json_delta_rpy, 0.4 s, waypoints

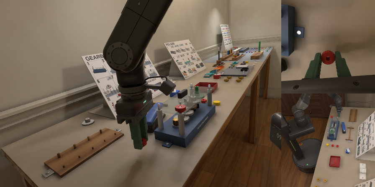R 511 -54 48, 0 0 -100, 30 95 0, 27. Base. Camera 437 336 287, 14 -95 -28, -99 -11 -12

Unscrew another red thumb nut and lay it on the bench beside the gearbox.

{"arm": {"position": {"x": -0.4, "y": 0.1, "z": -31.2}, "rotation": {"roll": 0.0, "pitch": -0.1, "yaw": -14.6}, "grip": 0.14}}
